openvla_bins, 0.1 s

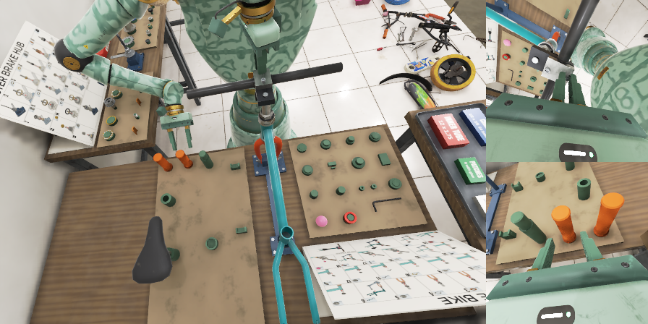R -234 -61 859, 16 97 16, -99 15 7, 50. L 41 -227 526, 13 42 90, -33 -83 44, 8. Base. Camera 787, -13 -43 -90

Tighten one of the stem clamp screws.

128 128 128 128 128 128 117 128 128 128 132 146 165 0 128 128 128
